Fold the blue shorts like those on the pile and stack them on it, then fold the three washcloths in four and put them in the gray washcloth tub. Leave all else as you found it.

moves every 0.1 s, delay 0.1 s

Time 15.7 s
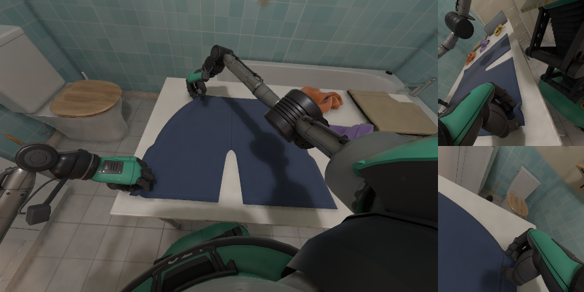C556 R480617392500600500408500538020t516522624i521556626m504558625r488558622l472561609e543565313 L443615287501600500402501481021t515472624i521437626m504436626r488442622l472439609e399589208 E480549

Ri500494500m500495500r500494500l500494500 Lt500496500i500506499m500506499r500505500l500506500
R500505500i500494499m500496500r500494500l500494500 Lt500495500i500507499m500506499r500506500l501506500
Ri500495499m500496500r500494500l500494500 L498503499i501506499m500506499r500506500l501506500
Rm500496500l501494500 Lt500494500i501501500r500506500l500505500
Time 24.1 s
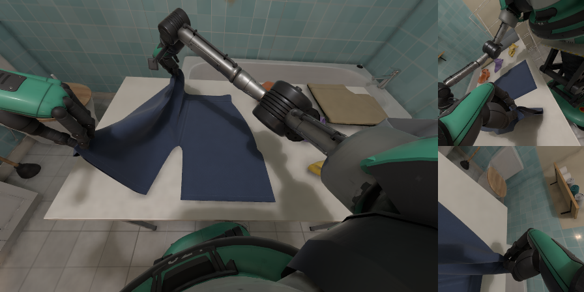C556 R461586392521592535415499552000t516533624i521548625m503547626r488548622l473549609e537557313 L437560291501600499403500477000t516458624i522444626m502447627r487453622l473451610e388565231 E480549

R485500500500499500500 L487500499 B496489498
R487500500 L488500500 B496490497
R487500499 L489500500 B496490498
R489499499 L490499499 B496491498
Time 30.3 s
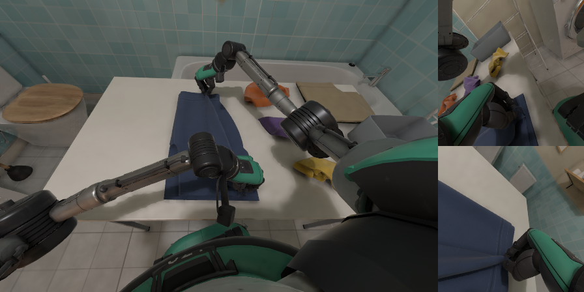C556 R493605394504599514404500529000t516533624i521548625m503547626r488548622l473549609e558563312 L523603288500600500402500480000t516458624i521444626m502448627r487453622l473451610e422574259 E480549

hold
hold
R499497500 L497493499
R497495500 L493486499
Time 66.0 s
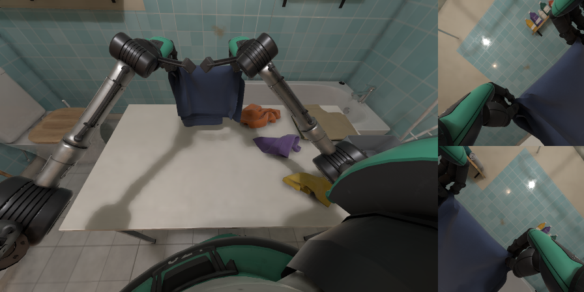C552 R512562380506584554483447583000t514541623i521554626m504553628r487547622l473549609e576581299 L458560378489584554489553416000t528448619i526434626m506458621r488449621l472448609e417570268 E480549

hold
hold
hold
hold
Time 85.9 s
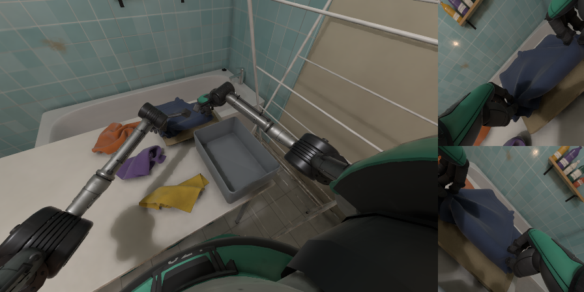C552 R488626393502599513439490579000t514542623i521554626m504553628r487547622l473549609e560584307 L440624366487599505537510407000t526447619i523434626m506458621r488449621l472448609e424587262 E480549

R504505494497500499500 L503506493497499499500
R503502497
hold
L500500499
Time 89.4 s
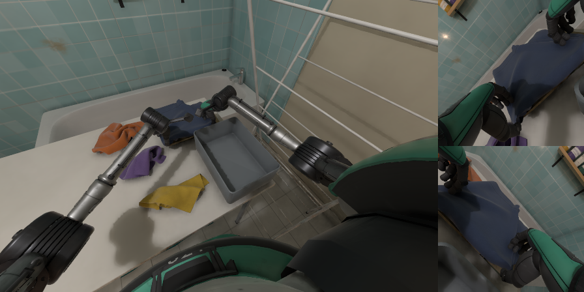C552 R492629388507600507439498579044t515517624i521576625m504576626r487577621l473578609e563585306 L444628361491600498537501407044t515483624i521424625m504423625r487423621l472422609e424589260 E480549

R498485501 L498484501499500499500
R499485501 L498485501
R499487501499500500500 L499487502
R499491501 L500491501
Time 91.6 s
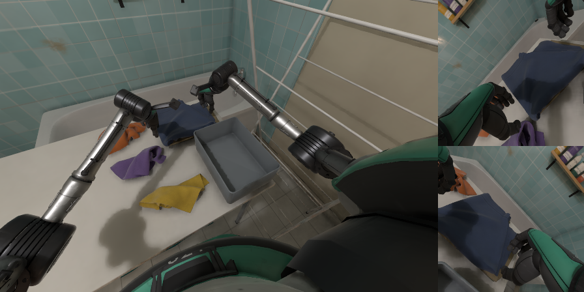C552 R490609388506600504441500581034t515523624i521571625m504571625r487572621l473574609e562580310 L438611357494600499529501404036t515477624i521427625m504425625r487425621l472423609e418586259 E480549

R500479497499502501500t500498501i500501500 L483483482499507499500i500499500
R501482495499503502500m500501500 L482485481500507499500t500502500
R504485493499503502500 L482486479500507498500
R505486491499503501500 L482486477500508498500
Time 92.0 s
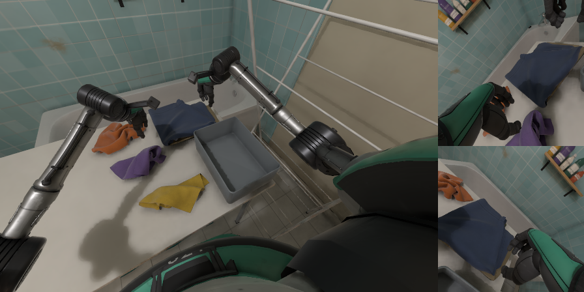C552 R491600386503600503444500583033t515522625i521570625m504570625r487572621l473574609e562578312 L431603348496600500519501402039t515480624i521426625m504426625r487425621l472423609e408585252 E480549

R506488489499503501500 L482488475500508498500
R507490488499503501500 L481489474499507498500
R509492487499503501500 L481491473499507498500
R510493486499503501500 L482493474500507498500
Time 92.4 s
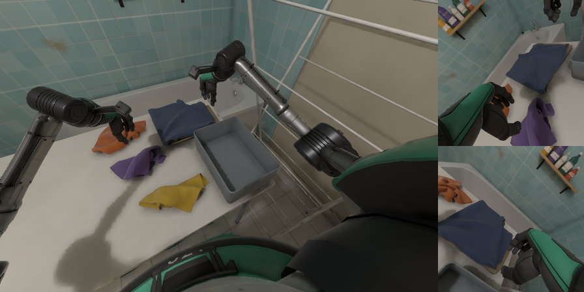C552 R494595381501600501449499586033t515522625i521571625m504571625r487572621l473574609e567578310 L422597336498600500506500400040t515481624i521426625m504426625r487425621l472423609e398584239 E480549

R508496487499502501500 L485496478500506499500
R506498491499502501500 L489498483499505499500
R504500495499501500500 L494499491
hold
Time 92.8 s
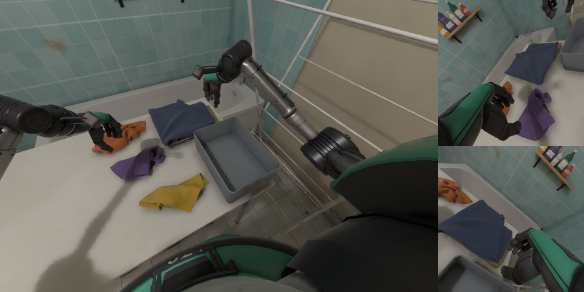C552 R496594377500600500451500587033t515522625i521571625m504571625r487572621l473574609e570579309 L417596329500600500499500400040t515481624i521426625m504426625r487425621l472423609e394583232 E480549

L500500500500500500500
hold
hold
B498505503
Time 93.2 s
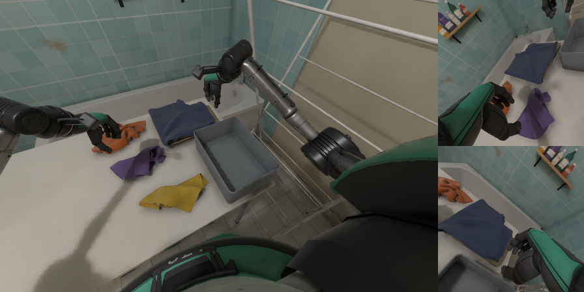C552 R496594376500600500451500587033t515522625i521571625m504571625r487572621l473574609e570579308 L417596329500600500499500400040t515481624i521426625m504426625r487425621l472423609e394583231 E480549

B495514508
B491523514
B488531519
B485538523
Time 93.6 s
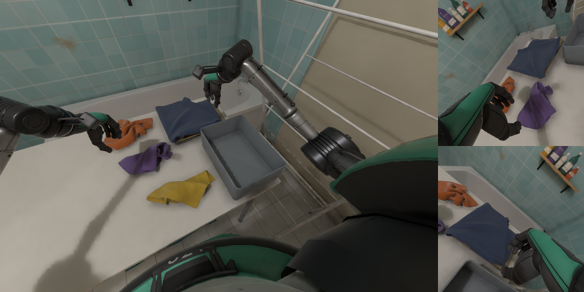C552 R490591371500600500449500586033t515522625i521571625m504571625r487572621l473574609e564576304 L412593322500600500501500400040t515481624i521426625m504426625r487425621l472423609e390579223 E480549

B484542525
B483544527
B483543527
B484541525
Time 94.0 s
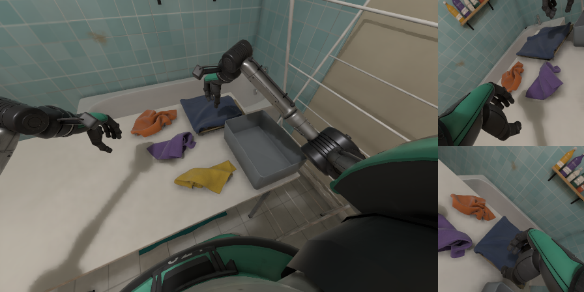C552 R488591368501600500449500586033t515522625i521571625m504571625r487572621l473574609e563576302 L410594319500600500501500400040t515481624i521426625m504426625r487425621l472423609e389580221 E480549

B486537522
B488530518
B492521513
B496512507
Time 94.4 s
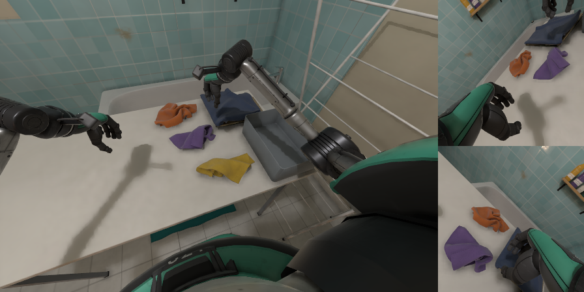C552 R497587374501600500450500586033t515522625i521571625m504571625r487572621l473574609e573573308 L419590325500600501500501400040t515481624i521426625m504426625r487425621l472423609e398576227 E480549

hold
hold
hold
hold
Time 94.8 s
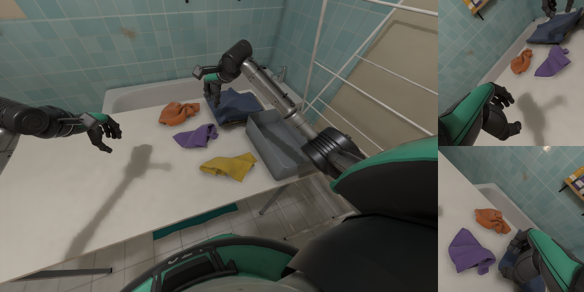C552 R498590377500600500450500587033t515522625i521571625m504571625r487572621l473574609e572575309 L419592329500600500499500400040t515481624i521426625m504426625r487425621l472423609e396579231 E480549

hold
hold
hold
hold
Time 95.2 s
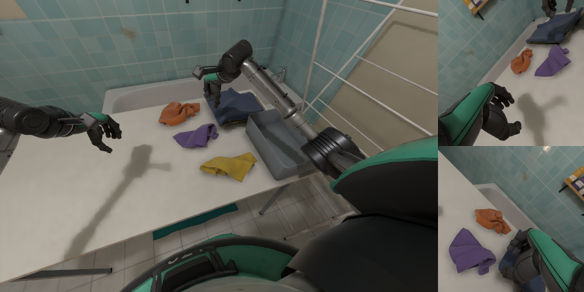C552 R498590377500600500450500587033t515522625i521571625m504571625r487572621l473574609e572575310 L419592329500600500499500400040t515481624i521426625m504426625r487425621l472423609e396579231 E480549

R505502492500501500500t500503499r500497500l500497500
R509504483500503500500t500510498i500496499m500498500
R514508474500504500500t500503500i500498500r500498500l500498500
R518511468500505500500t500505499i500497500m500499500r500499500l500499500
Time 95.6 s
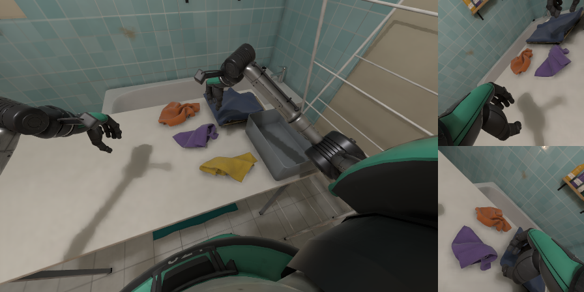C552 R500591372500600500453500588026t515528624i521569625m504570625r487569621l472571609e574577307 L419592329500600500499500400040t515481624i521426625m504426625r487425621l472423609e396579231 E480549

R520515466500506500500t501512497i500493499m500496499
R519517467499506500500t500498500i500499500m500499500
R518518468499506500500i500502500
R517519469500506500500t499491502i500504501
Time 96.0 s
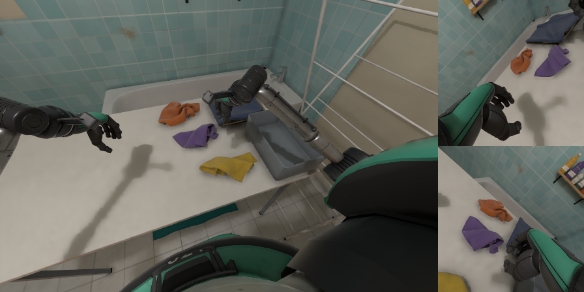C552 R508598358500600500460500592019t516532623i521565625m504567625r487569621l472571609e585581298 L419592329500600500499500400040t515481624i521426625m504426625r487425621l472423609e396579231 E480549

R516520470500506500500
R515521470499505500500
R514522472499504500500
R514524473499503499500
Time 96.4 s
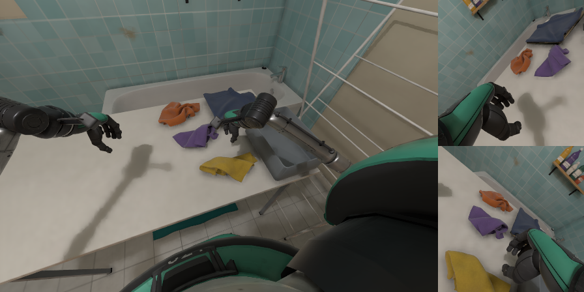C552 R515606345499600500468499595027t515526624i521568625m504568625r487569621l472571609e596582286 L419592329500600500499500400040t515481624i521426625m504426625r487425621l472423609e396579231 E480549

R514526474500503499500
R513528475500502500500e520491477
R512530476500501500500e518490479
R511531478500501500500e513492480
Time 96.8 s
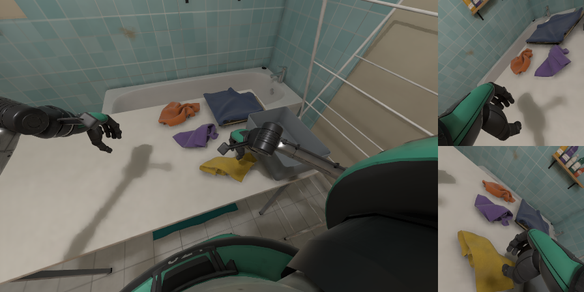C552 R521618334500600501471499596027t515526624i521568625m504568625r487569621l472571609e605579275 L419592329500600500499500400040t515481624i521426625m504426625r487425621l472423609e396579231 E480549

R508526482499501500500
R506520487499501500500
R503511494
hold
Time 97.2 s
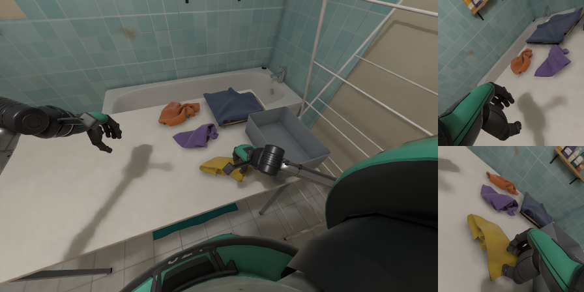C552 R524628326499600500472500596027t515526624i521568625m504568625r487569621l472571609e609577268 L419592329500600500499500400040t515481624i521426625m504426625r487425621l472423609e396579231 E480549

hold
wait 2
R500503498
R500508496
R500514495
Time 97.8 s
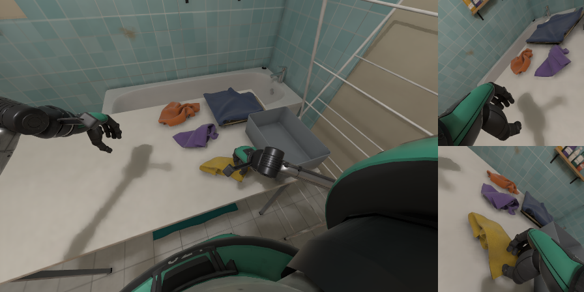C552 R524630326500600500472500596027t515526624i521568625m504568625r487569621l472571609e609577267 L419592329500600500499500400040t515481624i521426625m504426625r487425621l472423609e396579231 E480549

R500517494501501499500
R501515494
R501510496500500500500
R500506498
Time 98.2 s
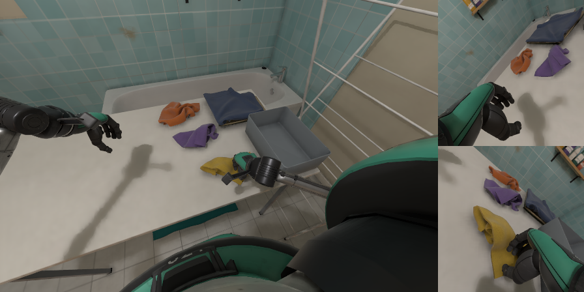C552 R525636324500600500473500596027t515526624i521568625m504568625r487569621l472571609e609579264 L419592329500600500499500400040t515481624i521426625m504426625r487425621l472423609e396579231 E480549

hold
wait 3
R500501500
R500502500m500500501
R500502500
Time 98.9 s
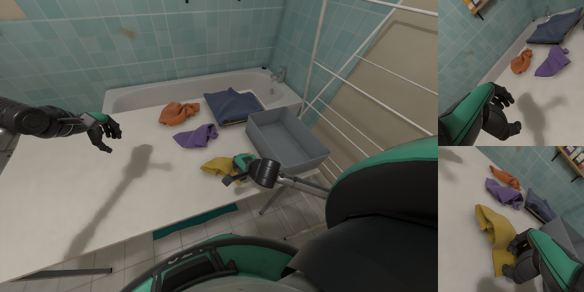C552 R524636323500600500473500596027t515526624i521568625m504568625r487569621l472571609e609579264 L419592329500600500499500400040t515481624i521426625m504426625r487425621l472423609e396579231 E480549

R500502500
hold
hold
R501502499
hold
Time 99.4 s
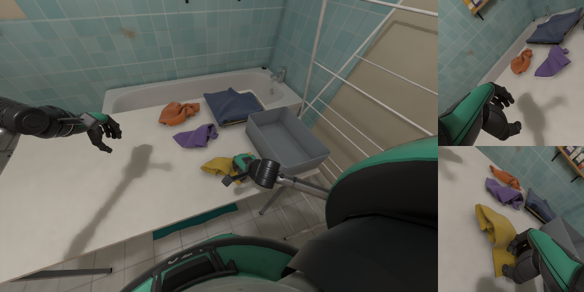C552 R524637324500600501473499596027t515526624i521568625m504568626r487569621l472571609e608579264 L419592329500600500499500400040t515481624i521426625m504426625r487425621l472423609e396579231 E480549

R500502500
hold
Rm500500499
hold
Rt500505500i500495500m500495500r500495500l500495500
R500502500m500496500
Ri500495500m500496500r500495500l500495500
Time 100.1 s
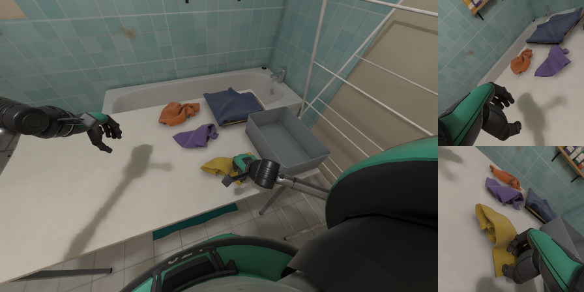C552 R524637323500600501473499596025t515526624i521566625m504567625r487568621l472569609e608579264 L419592329500600500499500400040t515481624i521426625m504426625r487425621l472423609e396579231 E480549

R501502500t500504500i500495500m500495500r500495500l500495500
Rt500504500i500495500r500495500l500495500
R501502500t500504500i500495500m500496500r500495500l500495500
Rt500505500i500495500m500495500r500495500l500495500
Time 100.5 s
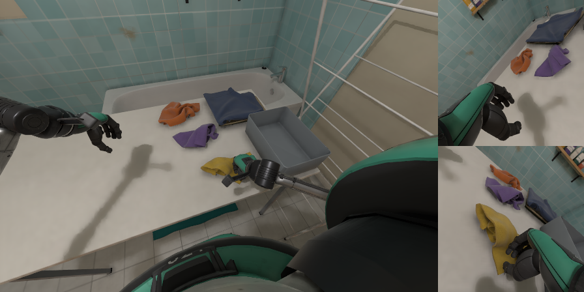C552 R524637323500600500473500596012t515532624i521559626m504560625r487560621l472562609e608579264 L419592329500600500499500400040t515481624i521426625m504426625r487425621l472423609e396579231 E480549

R500502500t500505500i500494500r500495500l500495500
R500503500t500505500i500494500m500495500r500495500l500494500
Rt500506500i500493499m500495500r500495500l500494500
Rt501506499i500493498m500495500r500495500l501494500
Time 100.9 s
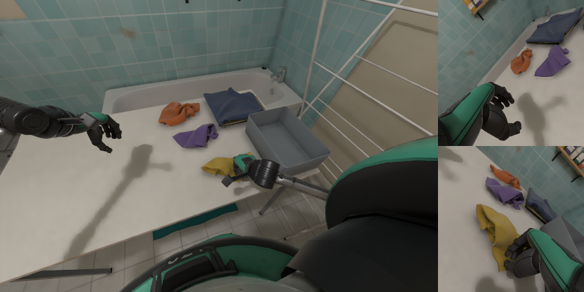C552 R524637324500600500473499596003t514536625i521553626m504555625r487554622l472555609e608579264 L419592329500600500499500400040t515481624i521426625m504426625r487425621l472423609e396579231 E480549

R501502499t501507499m500495500r500495500l501495500
Rt501508499i500496499m500495500r500495500
Rm500495500
R501503500i500499500m500498500
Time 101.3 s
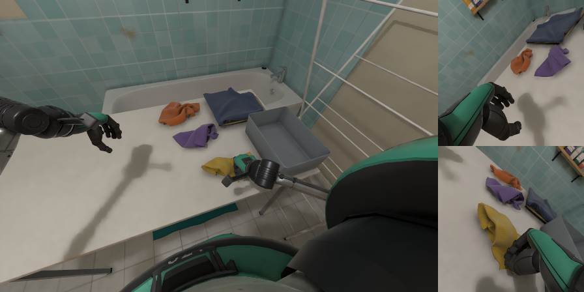C552 R524637323500600500473500596000t514540625i521549625m504551626r487548622l473549610e608579264 L419592329500600500499500400040t515481624i521426625m504426625r487425621l472423609e396579231 E480549

Rt503519493i499491497m501494497
R501503500t505535483i497482492m501490494
Rt507545472i496476487m501486492
Rt508540475
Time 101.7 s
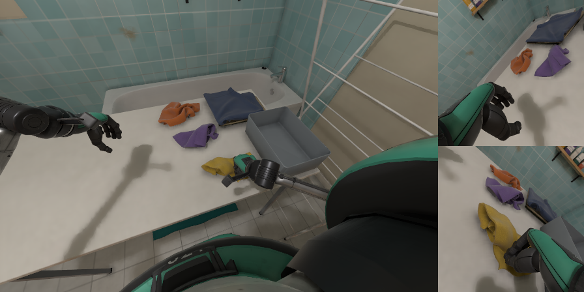C552 R524638324500600500473500596000t513548623i522547625m504548625r487546622l473549609e608579264 L419592329500600500499500400040t515481624i521426625m504426625r487425621l472423609e396579231 E480549

hold
hold
hold
R500497500
R500493501
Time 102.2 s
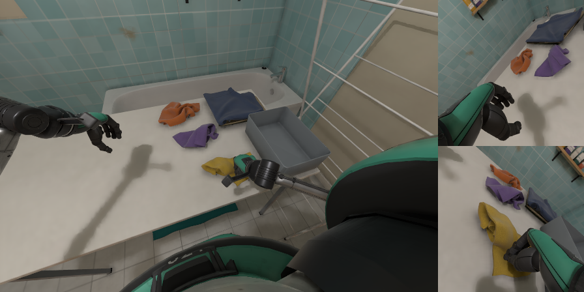C552 R524638323500600500473500596000t513549623i522546624m504548625r487546622l473549609e608579264 L419592329500600500499500400040t515481624i521426625m504426625r487425621l472423609e396579231 E480549

R499488502i496479488
R497484503
R497482503
R496481503
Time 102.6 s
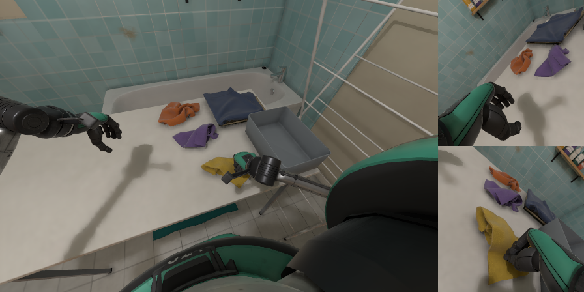C552 R524633324500600500473500596000t514550622i522546624m504548625r487546622l473549609e608579265 L419592329500600500499500400040t515481624i521426625m504426625r487425621l472423609e396579231 E480549

R495482503t501494502i499504501m500502500r500504500l500503500
R494483503l500504500
R495486502t502500500i499500499m500500499
R496490501t504516493i498489495m500495497
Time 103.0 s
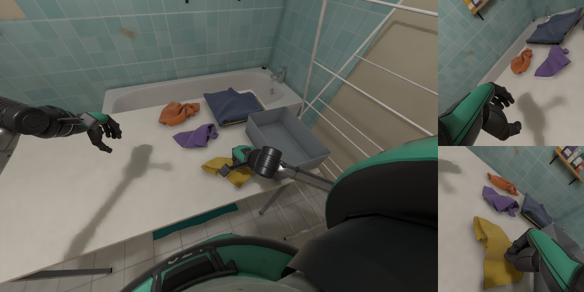C552 R522626325500600500473500596000t513548623i522551626m504550626r487549622l473551609e607580268 L419592329500600500499500400040t515481624i521426625m504426625r487425621l472423609e396579231 E480549

R498495500t505524487i498483492m501492495
Rt506526485i498482492m501491495
Rt506523487i499485493m501491495
Rt506523487i499485493
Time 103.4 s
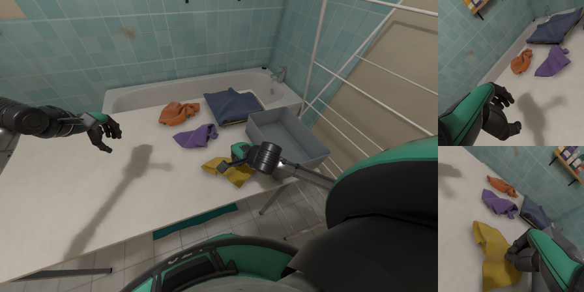C552 R521623326500600500473500596000t512551622i520548625m504552626r487550622l473553609e606580269 L419592329500600500499500400040t515481624i521426625m504426625r487425621l472423609e396579231 E480549

Rt506520489i500487494m501491496
hold
R500500501
Rt508519491i502488495
hold
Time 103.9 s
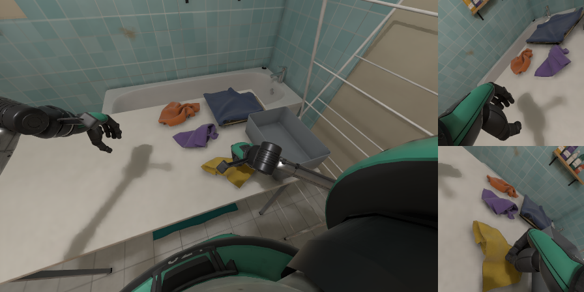C552 R521623326500600500473500596000t510550622i518548624m503552626r487550622l473553609e606580269 L419592329500600500499500400040t515481624i521426625m504426625r487425621l472423609e396579231 E480549

Rt507517492i501490496m502492496
Rt505512494i499492496m502494496
Rt504512495i498493497m501494497
Rt504517492i498490495m501492496
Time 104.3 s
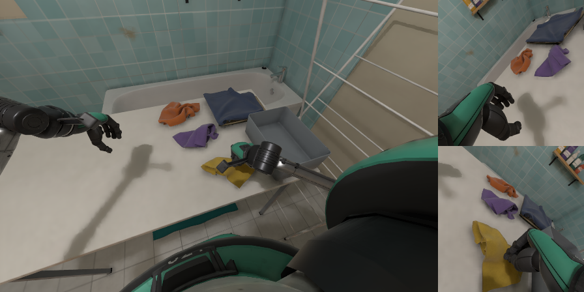C552 R521623326500600500473500596000t513551622i522548625m504552626r487550622l473553609e606581269 L419592329500600500499500400040t515481624i521426625m504426625r487425621l472423609e396579231 E480549

Rt506524487i497486493m501490495
Rt505519490i498488494m501491495
Rt504519490
Rt504519489
Rt504520488m501491495
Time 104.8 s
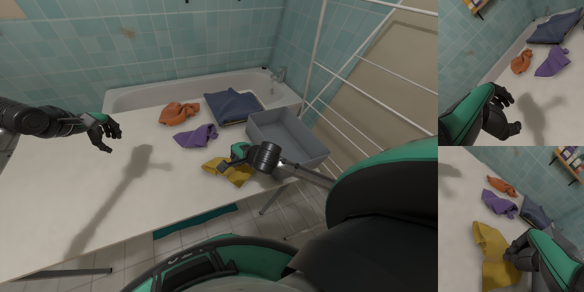C552 R521623326500600500473500596000t514553621i524546624m503552625r487550622l473553609e606581269 L419592329500600500499500400040t515481624i521426625m504426625r487425621l472423609e396579231 E480549

Rt504521488i496490495m501490495
Rt505523486i495488494
Rt505524486m501489495
Rt505522487m501490495
Rt504519490i496489495m502491496
Rt504512494i497491496m502493497
Rt503511494i496493496m502494497
Rt502509495i495494497
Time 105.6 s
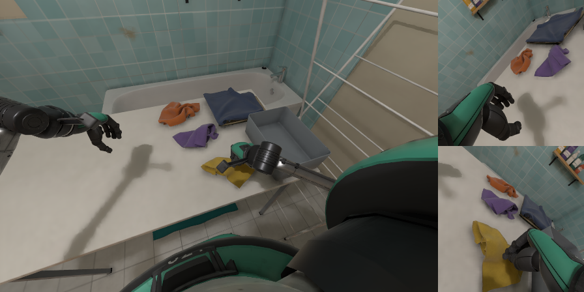C552 R521623326500600500473500596000t515554621i524547624m504550626r487550622l473553609e606581269 L419592329500600500499500400040t515481624i521426625m504426625r487425621l472423609e396579231 E480549

Rt503513493i496491495m501493496
Rt505520488i497485493m501490495
Rt505521487i498484492m501490494
hold
Rt505518490i498487493m501491495
Rt505519489i498486493m502491495
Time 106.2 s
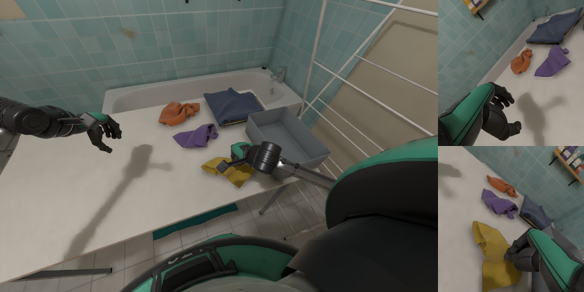C552 R521623326500600500473500596000t513555620i521547624m503551625r487550622l473553609e606581269 L419592329500600500499500400040t515481624i521426625m504426625r487425621l472423609e396579231 E480549

Rt506520488i498485493m502490495
Rt506521487i499484492
Rt505520487i498484492
Rt504516491i497487494m501491496
Rt505516490i498487494m502491495
Rt504514492i497489494m502492495
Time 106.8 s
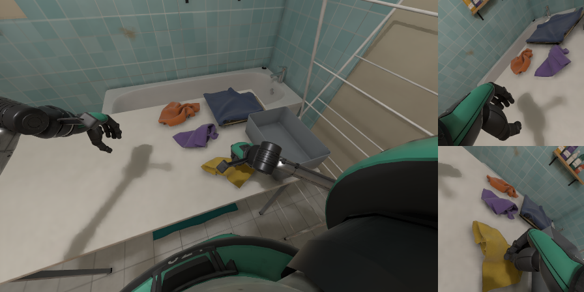C552 R521623326500600500473500596000t514556620i522547624m503551626r487550622l473553609e606581269 L419592329500600500499500400040t515481624i521426625m504426625r487425621l472423609e396579231 E480549

Rt504512494i497490495m501493496
Rt504519489i497486493m501490495
Rt505523485i495486493m501489494
Rt505519488i498485493m501490495
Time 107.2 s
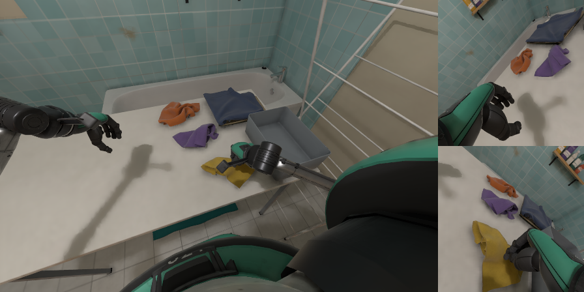C552 R521623326500600500473500596000t514557619i521547624m504551626r487550622l473553609e606581269 L419592329500600500499500400040t515481624i521426625m504426625r487425621l472423609e396579231 E480549

Rt505518489
Rt504516490i497486493m500491495
Rt504510494i498490495m502493496
Rt504510495m502494497
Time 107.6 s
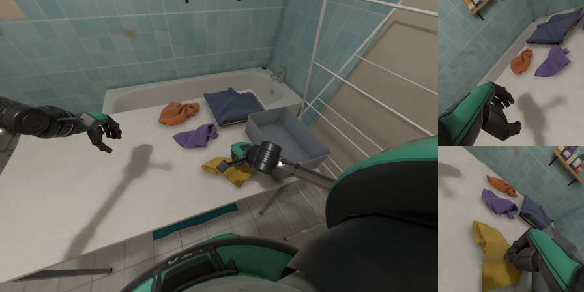C552 R521623326500600500473500596000t513557619i521547624m503550625r487550622l473553609e606581269 L419592329500600500499500400040t515481624i521426625m504426625r487425621l472423609e396579231 E480549

Rt505516491i498487494m502492496
Rt507523485i499482491m502488494
R500500499t507522486i499483491m502489494
R501502497500501500500t504512493i498491495m501495496r500504500l499504500
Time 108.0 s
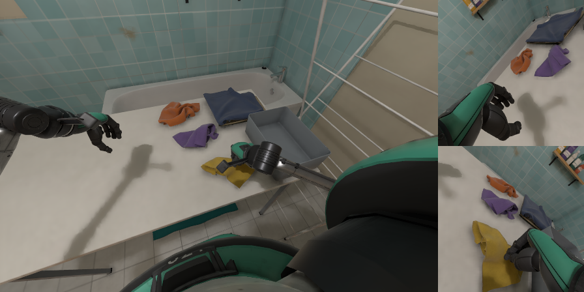C552 R521623326500600500473500596000t514557619i521547624m504551626r487550622l473553609e606581269 L419592329500600500499500400040t515481624i521426625m504426625r487425621l472423609e396579231 E480549

R503503494501503500500t502489502i500508501m500508499r500508500l498510500
R504505490502505500500t502473505i501516501m500516500r500518500l500513500
R505508488502506501500t502471506i501519502l500513500
R505510488502507501500t501467508i500518503l501509500
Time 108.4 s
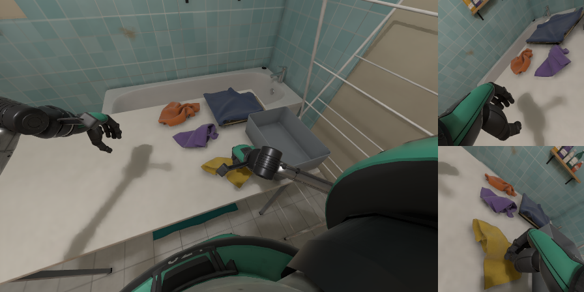C552 R522625323500600502478498597000t514556616i521547621m503556623r487563622l472564610e607581264 L419592329500600500499500400040t515481624i521426625m504426625r487425621l472423609e396579231 E480549

R504511490503507500500i500521505m500513503r500504500l501506500
R503512492502505500500i500516503m501507501
R503514494
R502515496500501500500
